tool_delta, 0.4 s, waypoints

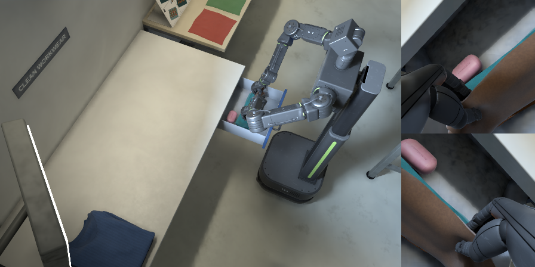R 419 1901 1351, 28 95 -12, -88 31 37, 6, tips 13 27 105, 16 47 106, 3 45 106, -11 41 103, -23 41 92. L 350 1901 1188, 28 95 -12, 88 -31 -37, 7, tips 13 -26 105, 17 -46 106, 4 -46 105, -11 -41 103, -23 -40 91. Base. Camera 2641, 3 87 49, 100 -3 0

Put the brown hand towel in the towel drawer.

R499524517493500500494t502522492i500487495m501493497r501499500l500499500 L500477517507500500493t502476491i499513495m500506497r500500499l500499500 B500499500
